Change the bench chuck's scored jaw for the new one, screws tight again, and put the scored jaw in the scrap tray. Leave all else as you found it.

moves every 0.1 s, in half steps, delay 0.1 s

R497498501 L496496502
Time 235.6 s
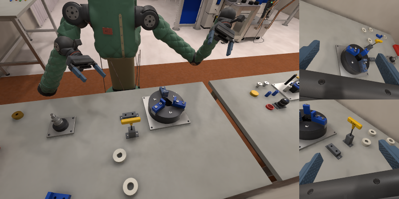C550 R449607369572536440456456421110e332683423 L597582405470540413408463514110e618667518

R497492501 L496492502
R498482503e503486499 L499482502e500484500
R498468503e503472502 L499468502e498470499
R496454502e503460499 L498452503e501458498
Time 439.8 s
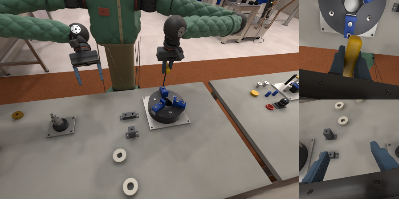C550 R447605360530562428407500462080e306553394 L532608387499600499402499479017e632569463

L497496501500392500500
L496498502500392500500e496502491
L499496502501396498500
L499496502500400500500
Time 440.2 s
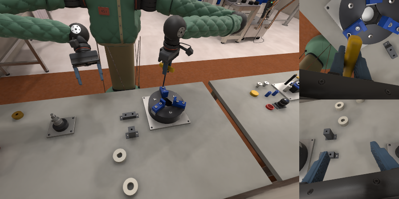C550 R447605360530562428407500462080e306553394 L532608387500600499448499414017e632569463

L496502502500440500500
L498504503500478500500
L499506502
L499508502
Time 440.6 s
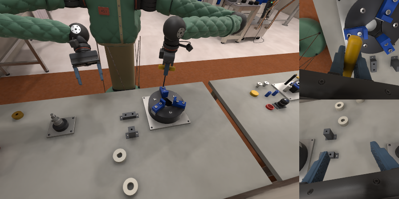C550 R447605360530562428407500462080e306553394 L532609387500600499484499401017e632569463

hold
L496502502
hold
hold
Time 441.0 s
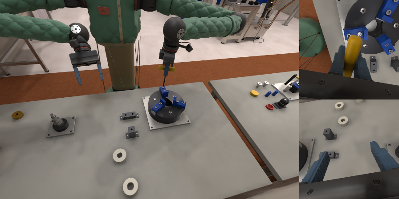C550 R447605360530562428407500462080e306553394 L532610387500600499483499401017e632569463

L499502502502542501500
L499502502500582500500e497502494
L498502503500596500500
L498502503500600500500
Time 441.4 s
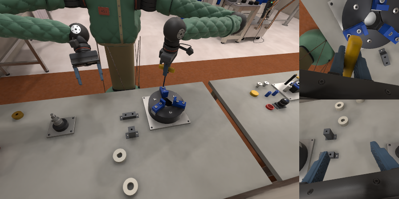C550 R447605360530562428407500462080e306553394 L532610387500600499448499415017e632569463

L498502503500600500500e499500495
L496502502500596500500
L496502502500600500500
L496502502501600498500
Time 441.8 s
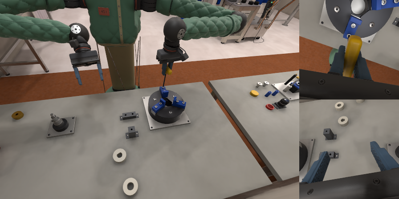C550 R447605360530562428407500462080e306553394 L532610387499600499404499472017e633569463

L496502502502600501500e496502491
L498502503502598501500
L498502503502600501500
L497502505502598501500
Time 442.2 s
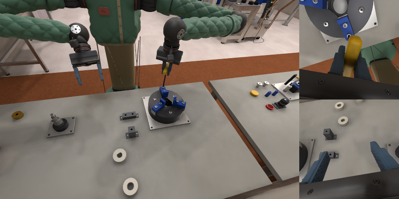C550 R447605360530562428407500462080e306553394 L532610387499600500410500544017e632569463

L497502505502598501500e494504490
L497502505502600501500
L498502503503602499500
L498502503503596499500e494502487
